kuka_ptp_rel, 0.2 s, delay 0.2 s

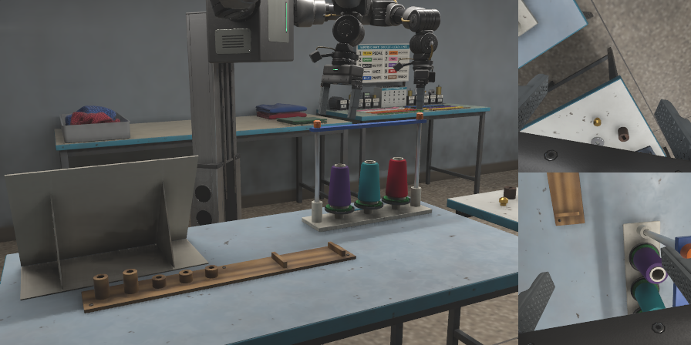R joints 107 36 -125 128 -70 2 126, 387 -296 350, -11 -13 -99, -78 63 1, 110. L joints 90 30 -102 84 -78 1 144, 573 263 323, 0 0 -100, 0 100 0, 110. Torso joints 939. Camera 649 -1589 485, -34 91 -22, 94 35 -2

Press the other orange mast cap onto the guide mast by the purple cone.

R: PTP_REL {A1 0.46, A2 1.29, A3 -0.40, A4 -3.43, A5 -0.49, A6 1.08, A7 -4.59}
L: PTP_REL {A1 0.00, A2 0.13, A3 0.02, A4 0.13, A5 0.02, A6 -0.03, A7 0.00}
